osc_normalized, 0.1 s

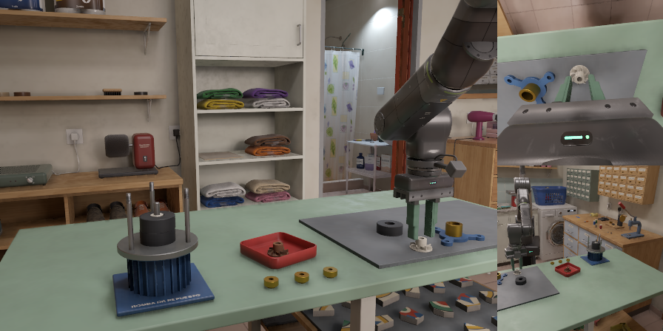R 665 7 45, 0 0 -100, -35 94 0, 32. Camera -165 350 318, 99 1 -16, 1 -100 -1

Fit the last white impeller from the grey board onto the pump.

[0.002, 0.000, -0.029, 0.007, 0.004, 0.002, 0.37]
